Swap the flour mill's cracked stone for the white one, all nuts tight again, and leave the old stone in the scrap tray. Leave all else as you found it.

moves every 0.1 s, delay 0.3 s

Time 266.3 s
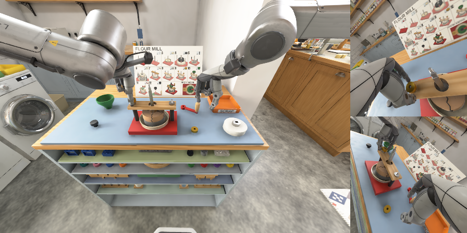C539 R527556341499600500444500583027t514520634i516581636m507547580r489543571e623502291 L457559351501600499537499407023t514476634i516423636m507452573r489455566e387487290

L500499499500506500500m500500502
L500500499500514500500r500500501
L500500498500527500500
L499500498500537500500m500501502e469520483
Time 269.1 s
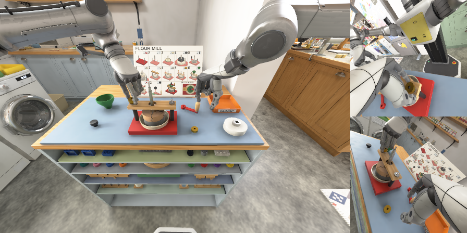C539 R527556341499600500444500583027t514520634i516581636m507547580r489543571e623501291 L457558350499600500426500568022t514476634i516422636m507453580r489457571e384511306

Lt500497500i500504500
Lt501495500i500507500
Lt501495500
Lt501495500i501507500
L500500499t501496500i500502499
Lt500497499i500506498m499499499
Lt500493498i501510497m500500497r500500498
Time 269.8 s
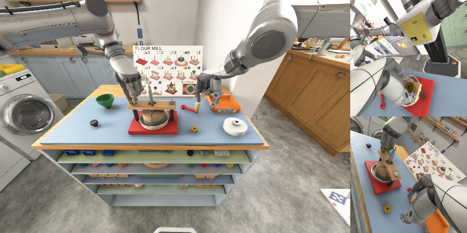C539 R527556341499600500444500583027t514520634i516581636m507547580r489543571e623501291 L457558350499600500426500568014t515471635i516428636m507453581r489457571e384511306

Lt501489497i502514497m500500496r500500497
Lt501489497r500500497
L500499499t501490498m500500497r500500497
Lt501490497m500500497r500500497
Lt501490497m500500497r500500497
Lt501489497m500500497r500500497
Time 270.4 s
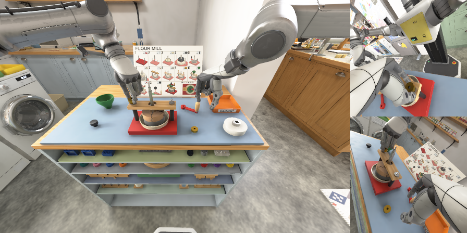C539 R527556341499600500444500583027t514520634i516581636m507547580r489543571e623501291 L458558350499600500426500568013t515470634i516429636m507453576r489457568e384511307

L500499499500499500500t501489498m500500497r500499497
L500499499500494500500t501489498m500500497r500499497
L500499499501486500500t501489498m500500497
L500499499501473500500t501489497m500500497r500499498
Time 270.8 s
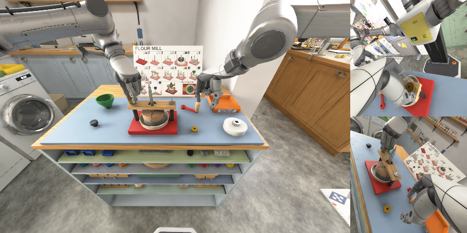C539 R527556341499600500444500583027t514520634i516581636m507547580r489543571e623501291 L458558350499600500426500567013t515470634i516429636m507453572r489456564e384511306

L499499500501463500500t501489497m500499498e479491474
L499499500500458500500t500489497r500499499
L499499499500456499500t500490498m500499499r500498499
L499499499501456499500t500490498e482488467
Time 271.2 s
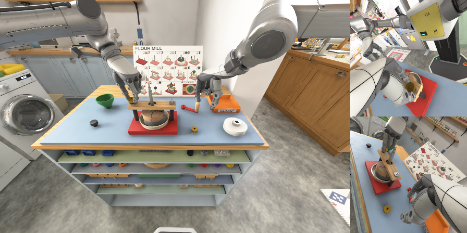C539 R527556341499600500444500583027t514520634i516581636m507547580r489543571e623502291 L458559350499600500408499538013t515470634i517430636m507453569r489455561e378509299

L499499499501456500500t500490498
L499499499501456500500t500490497
L499499499501457499500t500490497e494486476
L499500498502457500500t500490497
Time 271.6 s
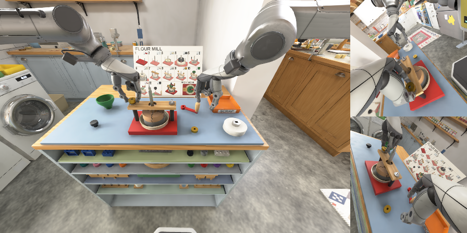C539 R527556341499600500444500583027t514520634i516581636m507547580r489543571e623502291 L458559350499600498403498477013t515470634i517430636m507452568r489453560e371504287

L500500498501457500500t500490498
L500499498501456500500t500491498
L500499499501456500500t500491498
L500499498501456501500t500491498e519485512
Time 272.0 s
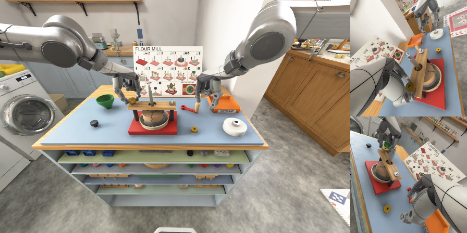C539 R527556341499600500444500583027t514520634i516581636m507547580r489543571e623502291 L458559351500600498433499425013t515470634i517430636m507452568r489453560e370499279

L500499498501456501500t500490498
L500499498501456501500t500491498
L500499498501459501500t500491497e535476520
L500499498500469501500t500491497
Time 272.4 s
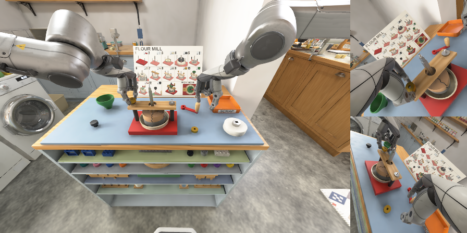C539 R527556341499600500444500583027t514520634i516581636m507547580r489543571e623502291 L458558351501600499489499401013t515469634i517430636m507452568r489453560e376493282

L500499498500480501500t500491497
L500499498500490501500t500491498
L500499498t500491498
Lt500491498
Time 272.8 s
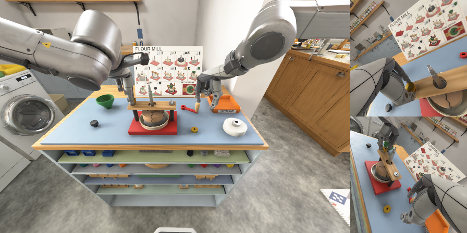C539 R527556341499600500444500583027t514520634i516581636m507547580r489543571e623502291 L458559351501600500534499406013t515470633i517430636m507452568r489453560e386486288

Lt500491498
Lt500493499i501509498
Lt500498500i500503500
Lt500501500i500499500
hold
Li500500499
Lt500501500i500500499
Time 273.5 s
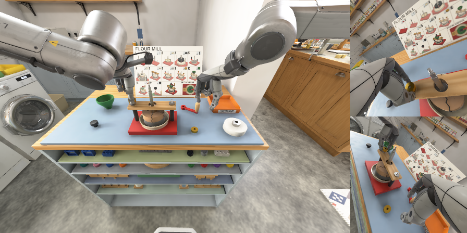C539 R527556341499600500444500583027t514520634i516581636m507547580r489543571e623502291 L458559350501600500536499407015t515470634i516428636m507452568r489453560e388485289

Lt499504500i500497500
Lt499506500i500493500m500501504r500502504
Li500495500m500502507r500501505
Lt500502500m500502508r500501506
L500499499500501500500m499500507r500501506
L500499499500506500500i500501500m499499505
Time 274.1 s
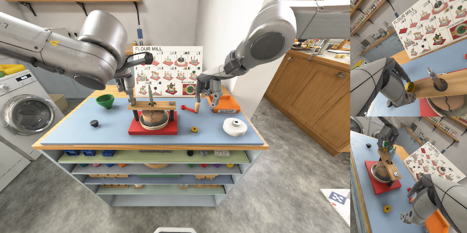C539 R527556341499600500444500583027t514520634i516581636m507547580r489543571e623502291 L458559350501600500536499407022t514475634i516423636m507452570r489454562e388485289

L499499499500514500500r500502504
L499499499500527500500m500500502
L499500499500537500500e469521484
L498500499500542499500
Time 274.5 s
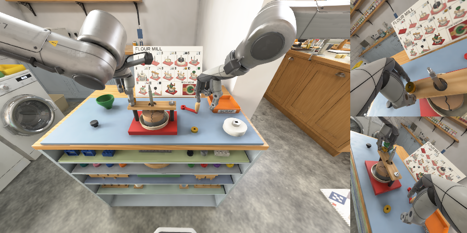C539 R527556341499600500444500583027t514520634i516581636m507547580r489543571e623502291 L458559351500600499531499405023t514476634i516422636m506453578r489456569e385487288

L499499499500544499500
L499498499500544499500e480516486
L500499499500544499500
L500499500500543499500
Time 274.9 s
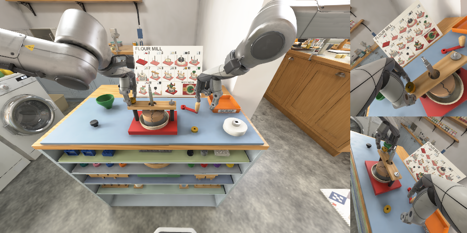C539 R527556341499600500444500583027t514520634i516581636m507547580r489543571e623502291 L458558350499600499480499402022t514476634i516422636m507454580r489457571e373495281

L500499500500543499500
L500499500500543499500
L501499499499544499500
L501499499499544499500e510512529
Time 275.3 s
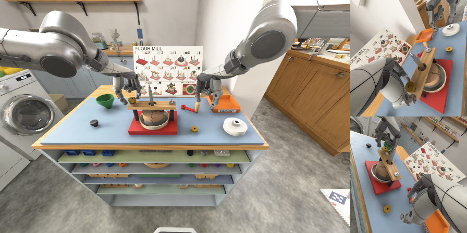C539 R527556341499600500444500583027t514520634i516581636m507547580r489543571e623502291 L458558351499600499426499432022t514476634i516422636m507454580r489457571e370499280

L502499499499544499500
L502499499499544500500
L501499499499544500500e522512537
L501499499499544500500
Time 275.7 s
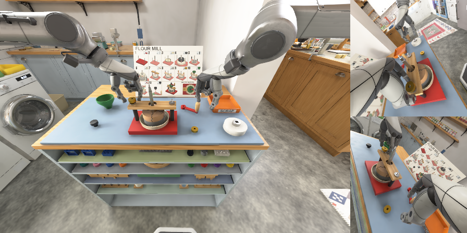C539 R527556341499600500444500583027t514520634i516581636m507547580r489543571e623502291 L457559351499600501401499488022t514476634i516422636m507454580r489457571e372505289

L502499499499541500500
L501500498499531501500
L501499498499519501500e517503517
L500499498499510501500
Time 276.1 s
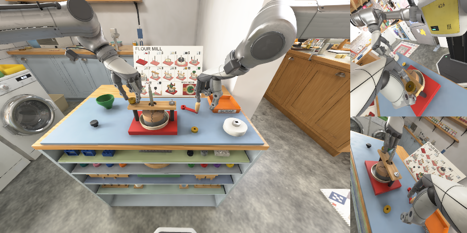C539 R527556341499600500444500583027t514520634i516581636m507547580r489543571e623502291 L458558351500600501412499547022t514476634i516422636m507453580r489457571e380510302

hold
hold
hold
Lt500499501i500503500
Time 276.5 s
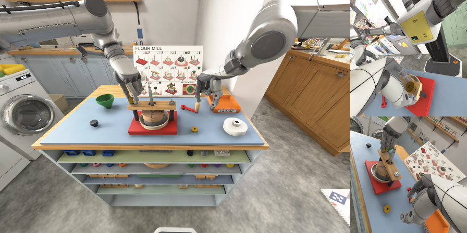C539 R527556341499600500444500583027t514520634i516581636m507547580r489543571e623501291 L458558350500600501427500568022t514476634i516422636m507453580r489457571e384510306

Lt501496501i500506500
Lt501496500
Lt501494500i500506500
Lt501495500i500504500
Lt501496500i500501499
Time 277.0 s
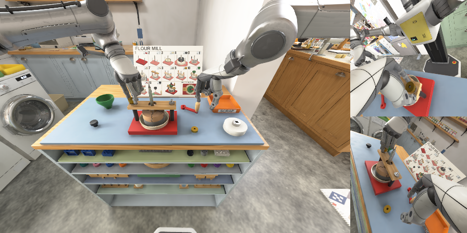C539 R527556341499600500444500583027t514520634i516581636m507547580r489543571e623501291 L458558350499600500427500568018t515474635i517426636m507453580r489457571e384510306

Lt500498499i500505499
Lt501494498i501509498m500500499r500499499
Lt501490497i502514497m500500496r500500497
Lt501489497i502514496r500500497
Lt500489497m500500497r500500497
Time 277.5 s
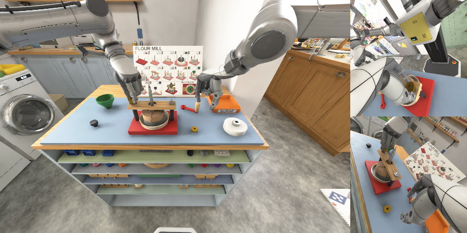C539 R527556341499600500444500583027t514520634i516581636m507547580r489543571e623501291 L458558350499600500427500568013t515470634i516428636m507453580r489457571e384510306

Lt501489497m500500497r500500497
Lt501489498m500500497r500500497
Lt501489498m500500497r500500497
Lt501489498m500500497r500499497
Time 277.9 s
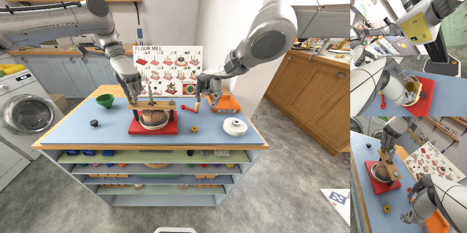C539 R527556341499600500444500583027t514520634i516581636m507547580r489543571e623501291 L458558350500600500427500568012t515469634i517429636m507453575r489456567e384510306

L500499499500498500500t501489497m500500497r500499497
L500499499500493500500t501489497m500500497
L499499499500486500500t501489497m500499497r500499498
L499499499500474500500t501489497
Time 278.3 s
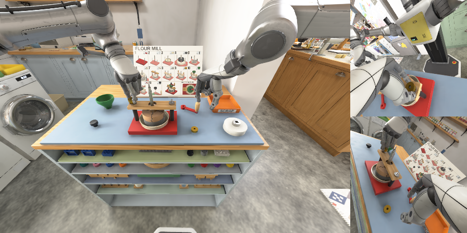C539 R527556341499600500444500583027t514520634i516581636m507547580r489543571e623501291 L458558350499600500426500567012t515469634i517429635m507453571r489456563e384510306

L499499499500463500500t501489497m500499499r500499499e479491473
L499499499501457500500t501489497m500499499r500498499
L499499498501456500500t501490497
L500499499501456499500t501490498e483487467
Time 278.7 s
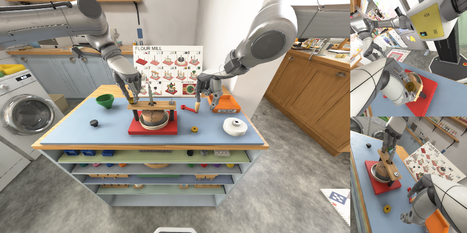C539 R527556341499600500444500583027t514520634i516581636m507547580r489543571e623502291 L458558350499600499408499539013t515469634i517429635m507452568r489455561e378508299

L500499499501456499500t501490498
L499498498501456499500t501489497i501512497
L499499498501457500500
L500499499501457500500t501489497e499485482
